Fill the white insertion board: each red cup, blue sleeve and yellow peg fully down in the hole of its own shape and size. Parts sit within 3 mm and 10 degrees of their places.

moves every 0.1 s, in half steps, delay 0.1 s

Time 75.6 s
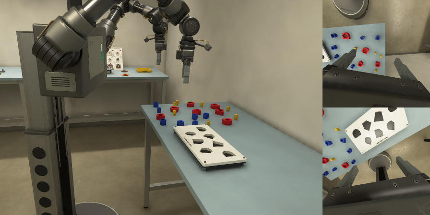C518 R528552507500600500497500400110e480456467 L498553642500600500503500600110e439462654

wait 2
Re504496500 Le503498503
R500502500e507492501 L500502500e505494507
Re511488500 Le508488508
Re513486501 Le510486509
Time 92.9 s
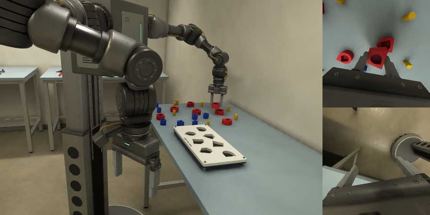C518 R489592377500600500422500563110e440496353 L591613611501600500584499446046e548504633

L477494384501580502500e532500458
L475494385499580503500e532508456
L475494385498580501500e538498445
L476494382498580501500e543494432
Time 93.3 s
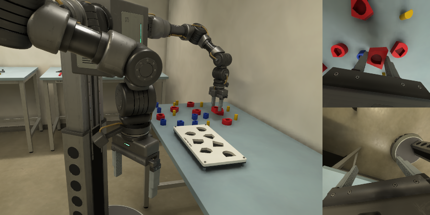C518 R489592376500600500422500563110e440496353 L587611589500600500546500411046e553505627

L477494384500578500500
L476494382500580500500
L477492384500580500500
L476494386498580501500
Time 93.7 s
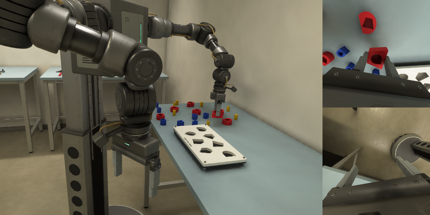C518 R489592376500600500422500563110e440496353 L582610565500600500490500401046e562503612

L477494384498580501500e531490403
L477494384500580500500e527488393
L476492382500580500500e522492387
L475494385500580500500e514492388
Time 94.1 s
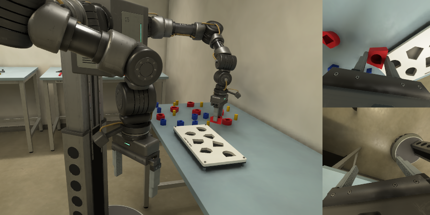C518 R489592376500600500422500563110e440496353 L577609538500600500431500428046e570502585

L477492384500580500500
L477494388500576500500
L477494395498572501500
L479496405498566501500
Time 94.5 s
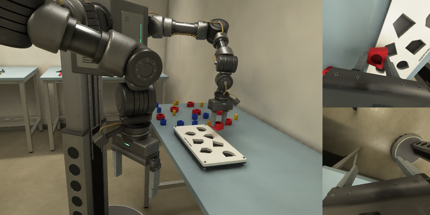C518 R489592376500600500422500563110e440496353 L572608514499600500403499476046e570500562

L483498418497558499500
L488502436499546498500
L491508452500534500500
L494512470500520500500
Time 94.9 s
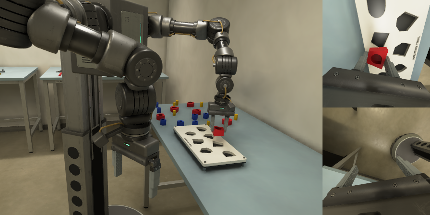C518 R489592376500600500422500563110e440496353 L569608499500600500401500511046e567500547

L496514484500512500500
L500508494
L499504498
hold
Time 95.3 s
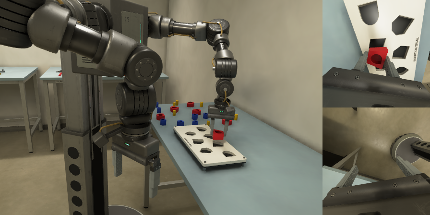C518 R489592376500600500422500563110e440496353 L569610497500600500401500516046e567502545

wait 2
L500500500
L501502497
L500506496
L500506494
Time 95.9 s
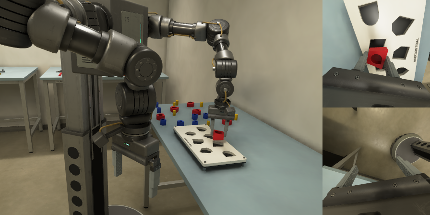C518 R489592376500600500422500563110e440496353 L569611496500600500401500516046e566502544

L500506494
L499506492
L499508492
L501506493
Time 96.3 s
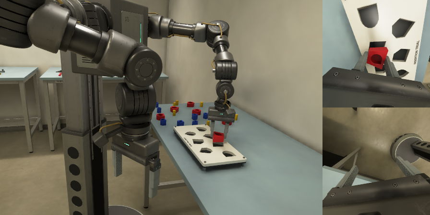C518 R489592376500600500422500563110e440496353 L569612495499600500401499516046e566503543

L501506493
L501506493
L499508492
L500508494
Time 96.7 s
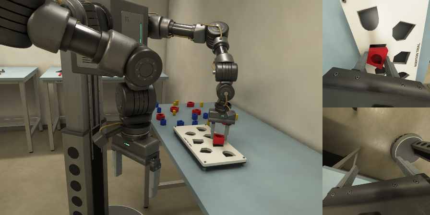C518 R489592376500600500422500563110e440496353 L569614493500600500401499516046e565505540

L500508496
L501508497
L499510498
L499510498
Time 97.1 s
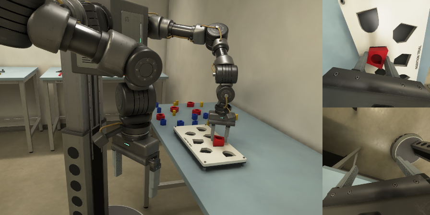C518 R489592376500600500422500563110e440496353 L569616492499600500401499516046e564507539

L500510500
L498512501
L498510501
L498508501
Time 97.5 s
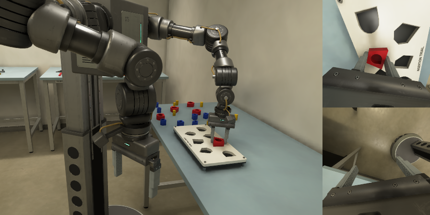C518 R489592376500600500422500563110e440496353 L569618492500600500401500516046e564509539

L498506501
hold
hold
L500500500
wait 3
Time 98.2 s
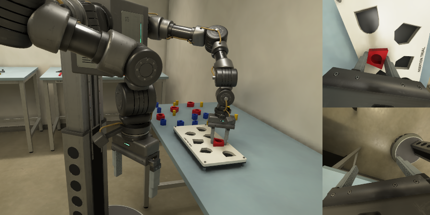C518 R489592376500600500422500563110e440496353 L569619492500600500401500516046e564509539

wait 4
L500500500500500500510
hold
hold
hold
